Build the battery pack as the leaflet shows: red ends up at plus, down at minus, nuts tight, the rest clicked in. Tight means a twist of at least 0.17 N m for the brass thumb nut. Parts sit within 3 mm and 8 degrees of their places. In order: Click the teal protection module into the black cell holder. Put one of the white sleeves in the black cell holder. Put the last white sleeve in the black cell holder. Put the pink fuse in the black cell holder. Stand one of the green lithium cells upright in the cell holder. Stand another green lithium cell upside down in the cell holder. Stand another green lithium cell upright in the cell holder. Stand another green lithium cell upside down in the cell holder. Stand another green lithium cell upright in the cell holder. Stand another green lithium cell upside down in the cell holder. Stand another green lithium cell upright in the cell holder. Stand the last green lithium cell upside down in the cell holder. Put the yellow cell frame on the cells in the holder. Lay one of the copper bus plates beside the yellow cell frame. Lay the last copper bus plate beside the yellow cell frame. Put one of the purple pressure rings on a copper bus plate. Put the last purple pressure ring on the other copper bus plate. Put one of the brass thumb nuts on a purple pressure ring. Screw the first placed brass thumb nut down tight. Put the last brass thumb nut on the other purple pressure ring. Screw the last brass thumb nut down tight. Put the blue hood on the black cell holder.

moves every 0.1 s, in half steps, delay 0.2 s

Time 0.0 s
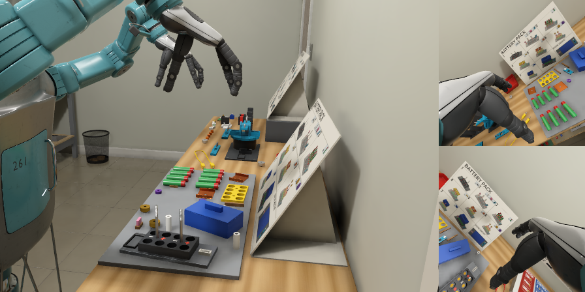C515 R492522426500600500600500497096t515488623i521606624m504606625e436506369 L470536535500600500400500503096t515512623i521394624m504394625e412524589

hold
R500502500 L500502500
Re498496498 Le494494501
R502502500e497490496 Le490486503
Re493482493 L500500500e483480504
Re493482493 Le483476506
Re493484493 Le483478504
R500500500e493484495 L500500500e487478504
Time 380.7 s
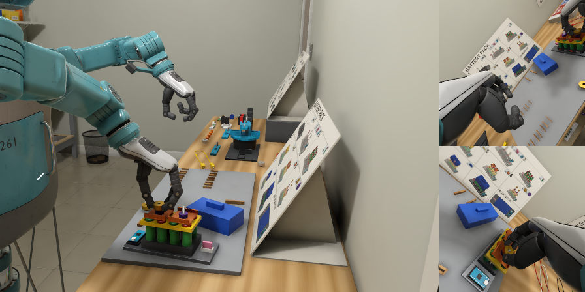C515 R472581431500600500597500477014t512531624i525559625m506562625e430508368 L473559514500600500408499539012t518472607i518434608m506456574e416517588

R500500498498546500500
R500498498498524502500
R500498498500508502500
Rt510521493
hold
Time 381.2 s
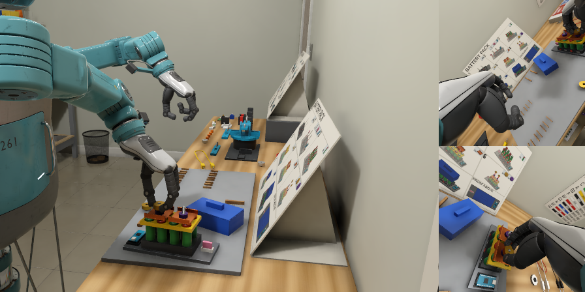C515 R472581431500600500584500445014t511531624i524559625m506562625e434509377 L473559514500600500408499539012t518472607i518434608m506456574e416517588

R500500498500502500500
R500500498500520500500t511521493i497491497m499489495e506498520
R500498498500540500500
R500498498500552500500t512522492
R498500498500556500500
R498500498498556500500
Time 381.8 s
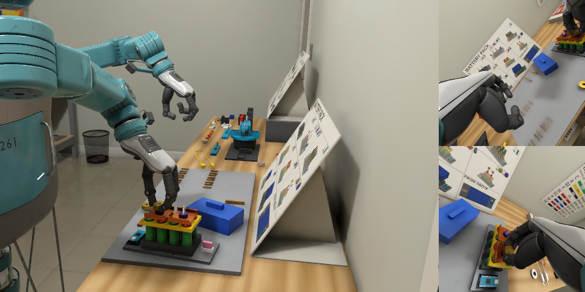C515 R472581431500600500575500434015t512531624i524559625m506562625e436509381 L473559514500600500408499539012t518472607i518434608m506456574e416517588

R498500498500554502500t509517494i498493497m500491496e510508536
R498500498500538502500t504507499i499497499m500496499
Rt500499500i499500500m500499500
R494500498500472500500t497498500i500502500m499500500
R496498498500428500500t497498500i500502500m500501500
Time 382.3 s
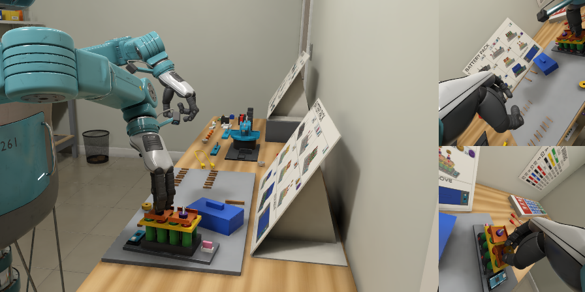C515 R472581431500600500539500408015t516531624i524559625m506563626e438512389 L474559514499600500408499539012t518472607i518434608m506456574e417517588

R496498498500404502500t498498500i500502500m500502500
R498498500500398502500t499496500i500506500m500505500e471476426
R498500502500398500500i500507500
R498502502500398500500t502505500i500497500m501496499
R498504500500398502500t502508500i500495500e457500415
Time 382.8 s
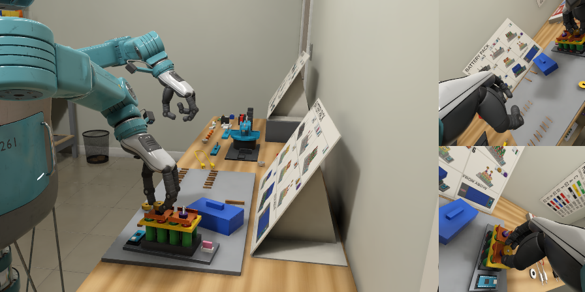C515 R472581430500600500577500437022t513527625i524563625m506565626e434509378 L473559514500600500408499539012t518472607i518434608m506456574e416517588

R500502500502402500500m500494500
R500500500502434500500t501501500i500494500m500495500
R500500500502472500500t500508498i499497499m500497499
Rt500516495i498494498m500494497
Rt500521493i498493497m499493496
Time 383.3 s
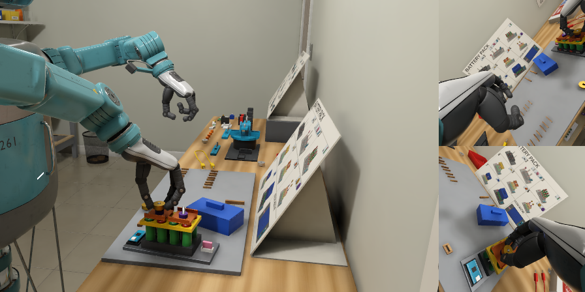C515 R472581430500600500598500521018t516529625i524562626m506562626e425508359 L473559514500600500408499539012t518472607i518434608m506456574e416517588

R500500500500520500500t499516495i499494498m500495497
R500500500500542500500m500494497e520496532
R502500500500554500500
R502498500500558500500t501516495m500493497
R502498500500558500500t503518494i499493497m499491496
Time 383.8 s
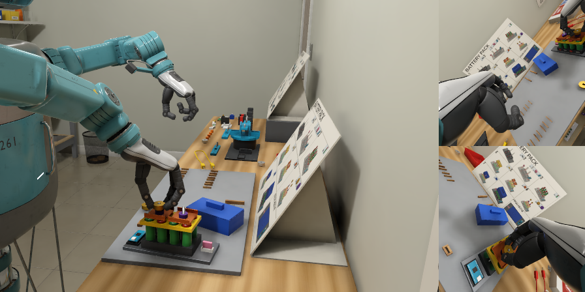C515 R471581430500600500599500515016t515531624i524561625m506562625e426508362 L473559514500600500408499539012t518472607i518434608m506456574e416517588

R500500498498558500500t505520494m499490496e525498552
R500500498498558500500t508520493i498493497
R500498496498558500500
R500498500500558500500t510520494i498492498
R502498502500558500500
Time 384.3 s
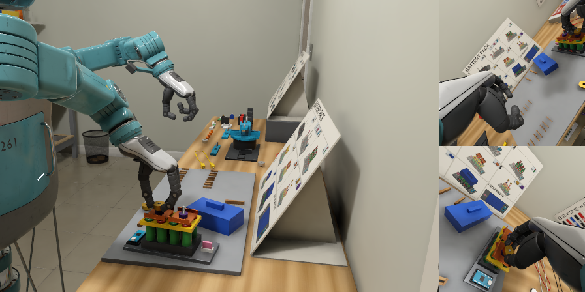C515 R472581431500600500591500459014t509532624i525561624m506562625e433508373 L473559514500600500408499539012t518472607i518434608m506456574e417517588

R502498502500558500500t512519494i498490497e515508546
R502498502500558500500
R502498502500558500500t516519494
R502500502500556500500t513515495i497492497m500494497
R506498502500540498500t504506499i499497499m500501500
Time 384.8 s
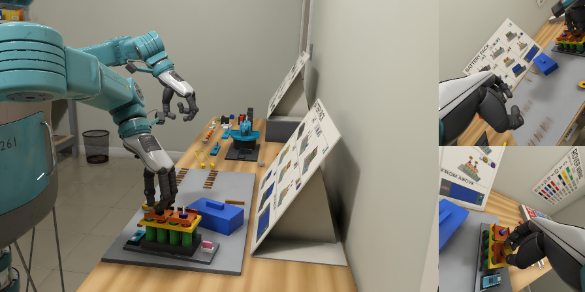C515 R471581430500600500559500420012t505534623i525561625m506560624e437511384 L473559514500600500408499539012t518472607i518434608m506456574e416517588

R506498502500520498500t498499500i501500500m500506502
R506498500500508500500t499497500i501502500m500506502
Rt501497500i501503500m500505501
R502500502t502498500i500503500m500504501
Rt503495500i500505500m500506500
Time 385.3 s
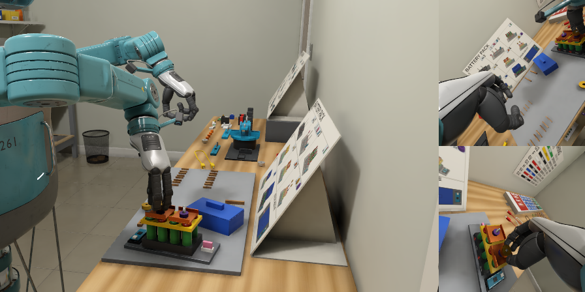C515 R471581430500600500533500406013t504532623i525561625m506560624e439514390 L473559514500600500408499539012t518472607i518434608m506456574e416517588

Rt508494501i499505500m500505501
Rt510495502
Rt507498501i499502500
Rm501501500
Rt501501500
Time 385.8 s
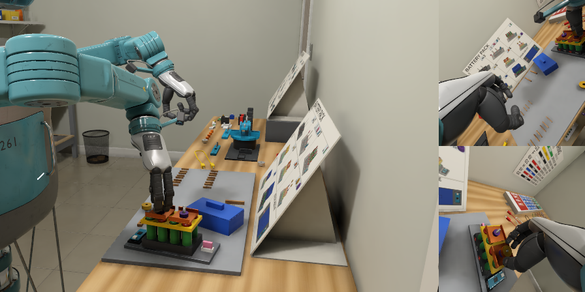C515 R472581431500600500533500406027t511525624i525568625m506567625e439514390 L473559514500600500408499539012t518472607i518434608m506456574e416517588

R500490500500498500500t501498500i499502500m500503500
R498470504500496500500e494470500
R494460512500488500500e490450506
R490470524500476500500m500501500e490452510
R486486534500468500500
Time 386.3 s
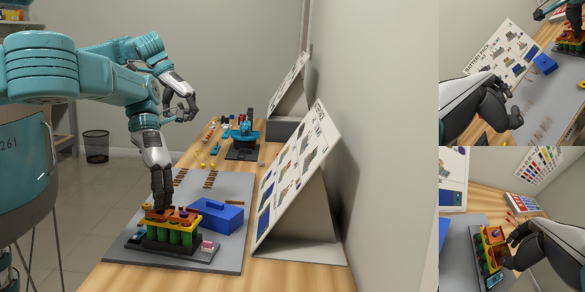C515 R471578431500600500534500406031t515523624i524570625m506570625e438512390 L473559514499600500408499539012t518472607i518434608m506456574e416517588

R486498536500464500500
R486504536500462500500
R485510538500462500500
R483514538500464500500
R484516536502464500500
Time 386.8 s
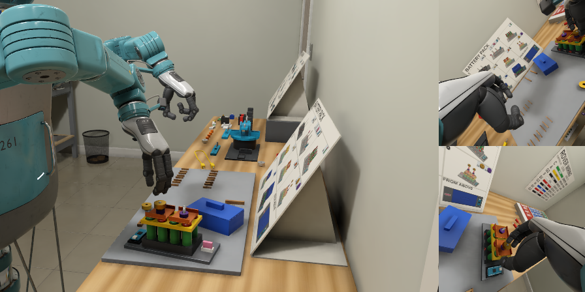C515 R468575439500600500559500419032t515523624i523570625m506571625e437505392 L473559514499600500408499539012t518472607i518434608m506456574e416517588

R486516536502464500500
R486516536500464500500
R483518538500462500500
R483520538500462500500
R486522536500464500500
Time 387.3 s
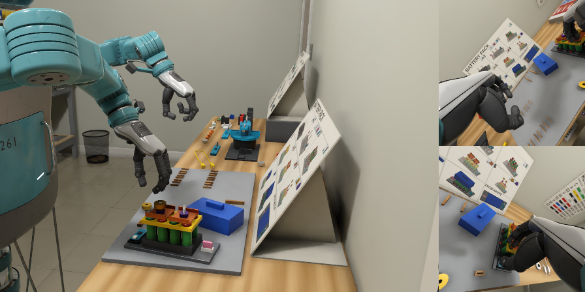C515 R465578447500600500580500440032t515523624i523570625m506571625e438506395 L473559514500600500408499539012t518472607i518434608m506456574e416517588

R486522536500464500500
R486522536502464500500
R484522536502464500500
R484522536500464500500
R486522536500462500500
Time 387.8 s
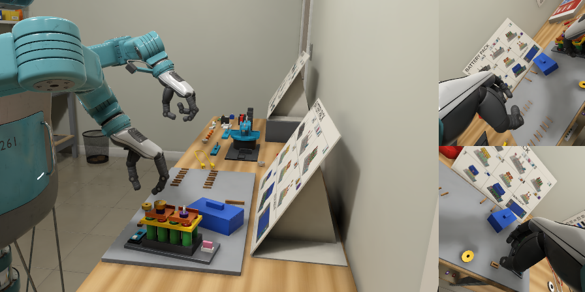C515 R460584458501600500596499473032t515523624i523570625m506571625e439509397 L473559514500600500408499539012t518472607i518434608m506456574e416517588

R486522536500462500500
R486524536502464500500
R488520530502472500500
R494510516500484500500
hold
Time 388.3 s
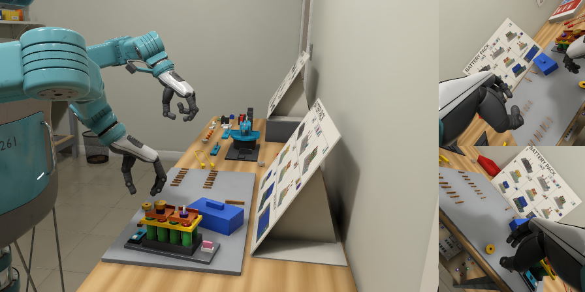C515 R456590468501600500600499506032t515523624i523570625m506571625e439513399 L473559514500600500408499539012t518472607i518434608m506456574e416517588

R500500500
hold
hold
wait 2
R506522510e506532502
R510542520502502502500e508568506
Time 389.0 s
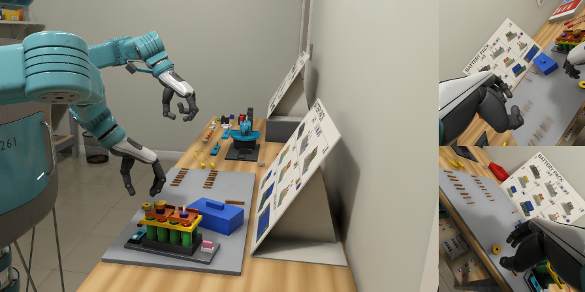C515 R455592470501600500599499513032t515523624i523570625m506571625e440514400 L473559514500600500408499539012t518472607i518434608m506456574e416517588

R510546518e506576504
R506534510e502562496
R502526502e500546496
R500520500e498532496
Re498518498
